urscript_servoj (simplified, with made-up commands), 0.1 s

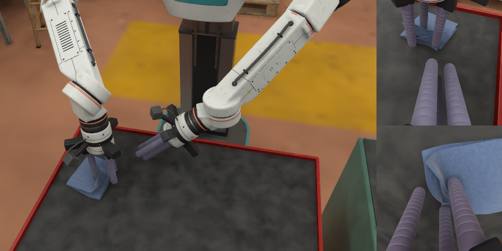R joints 104 17 57 59 -43 -74 -149, 797 -113 980, 15 9 -98, 41 -91 -3, 41. L joints 112 22 42 82 22 -28 -72, 737 -36 1015, 25 -77 -58, -89 -42 18, 13. Torso joints 794. Camera 1327 205 1766, -68 -14 -72, -20 98 0
right: servoj([1.8092, 0.2968, 0.9958, 1.0263, -0.7438, -1.2973, -2.5994])
right: rq_move(165)
left: servoj([1.9484, 0.3819, 0.7370, 1.4356, 0.3925, -0.4936, -1.2651])
left: rq_move(226)
set_torso([0.794])

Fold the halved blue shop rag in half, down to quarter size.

right: servoj([1.8016, 0.2826, 0.9940, 1.0138, -0.7466, -1.2907, -2.5992])
right: rq_move(164)
left: servoj([1.9478, 0.3813, 0.7369, 1.4335, 0.3930, -0.4955, -1.2641])
